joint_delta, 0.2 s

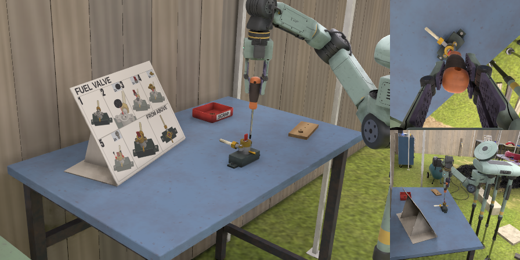R joints 26 119 -60 99 -55 110 129, 561 221 242, 0 1 -100, -67 -75 0, 32. Torso joints 586. Base. Camera -384 1311 631, 70 -63 -35, -66 -75 3

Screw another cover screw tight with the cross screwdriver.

R470460527499468543279468 B500500500
